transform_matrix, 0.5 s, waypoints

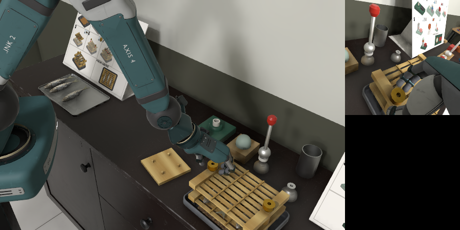R 545 -9 960, 11 30 -95, 87 -48 -6, 39, tips 15 20 124, 24 74 125, 6 74 125. Base. Camera 343 -625 1597, 12 79 -60, 99 -15 1
matrix: 0.473 0.875 0.105 0.545 0.823 -0.481 0.301 -0.009 0.314 -0.055 -0.948 0.960; gripper: 0.039; thumb: 0.015 0.020 0.124; index: 0.024 0.074 0.125; middle: 0.006 0.074 0.125
base: 0.000 0.000 0.000

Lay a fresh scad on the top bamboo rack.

matrix: 0.468 0.879 0.094 0.544 0.830 -0.473 0.296 -0.006 0.304 -0.060 -0.951 0.974; gripper: 0.038; index: 0.024 0.073 0.125; middle: 0.006 0.073 0.125
